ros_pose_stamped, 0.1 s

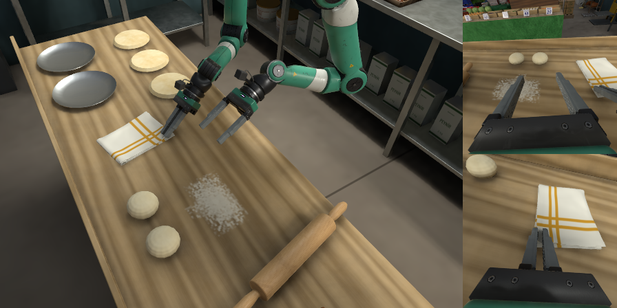R 389 -4 19, 77 14 -62, 18 -98 0, 9. L 322 189 143, 90 13 -41, 15 -99 0, 68. Base. Camera 665 839 825, -36 -59 -72, -85 53 0
right_pose: {position: {x: 0.3890, y: -0.0045, z: 0.0194}, orientation: {x: -0.897, y: -0.083, z: -0.433, w: 0.039}}
right_gripper: {position: 0.0089}
left_pose: {position: {x: 0.3222, y: 0.1890, z: 0.1427}, orientation: {x: -0.836, y: -0.061, z: -0.544, w: 0.040}}
left_gripper: {position: 0.0680}
base: {forward: 0.0000, left: 0.0000, turn_left: 0.000}

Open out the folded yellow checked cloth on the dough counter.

right_pose: {position: {x: 0.3899, y: -0.0107, z: 0.0195}, orientation: {x: -0.897, y: -0.077, z: -0.434, w: 0.036}}
right_gripper: {position: 0.0059}
left_pose: {position: {x: 0.3223, y: 0.1892, z: 0.1428}, orientation: {x: -0.836, y: -0.061, z: -0.544, w: 0.040}}
base: {forward: 0.0003, left: 0.0001, turn_left: 0.000}
